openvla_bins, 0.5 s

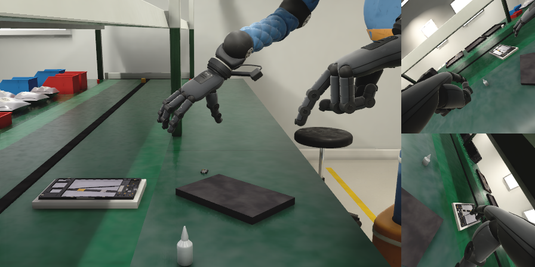R -16 -22 1064, -16 88 45, -82 13 -56, 96, tips 17 -28 114, 31 121 114, 6 122 116, -19 121 112. L 208 -12 616, -11 96 26, 99 10 5, 0, tips 35 -77 95, 30 -110 121, 6 -40 65, -13 -37 59. Camera 380, -1 -97 -23

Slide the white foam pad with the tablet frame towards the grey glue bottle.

78 172 131 143 136 144 255 128 128 128 128 128 128 128 128 128 128 128 128 139 168 141 125 176 149 0 128 128 128 128 128 128 128 128 128 128 128 128
